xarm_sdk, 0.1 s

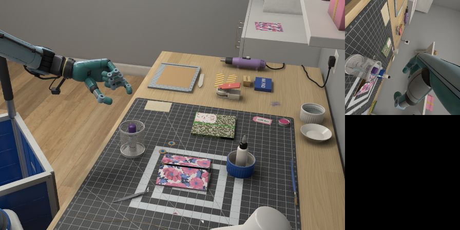R 209 489 208, 89 28 -36, -29 96 4, 42, tips 17 15 142, 18 97 143, 7 52 88, -12 48 79, -26 46 71. Camera 1239 8 814, -72 47 -51, 54 84 3
arm.set_servo_cartesian([209.2, 489.3, 207.5, 173.6, 68.6, -169.3])
arm.set_gripper_position(312)
arm.move_thumb(16.6, 14.6, 141.7)
arm.move_index(17.9, 97.1, 143.0)
arm.move_middle(7.2, 51.5, 87.9)
arm.move_ring(-11.8, 47.8, 78.9)
arm.move_little(-25.5, 46.1, 71.1)

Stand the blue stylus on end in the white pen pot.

arm.set_servo_cartesian([208.7, 489.2, 209.8, 173.5, 68.6, -169.5])
arm.set_gripper_position(382)
arm.move_thumb(19.5, 8.4, 147.4)
arm.move_index(17.9, 104.9, 148.9)
arm.move_middle(6.9, 51.7, 87.8)
arm.move_ring(-11.9, 48.3, 78.3)
arm.move_little(-25.3, 46.1, 71.3)
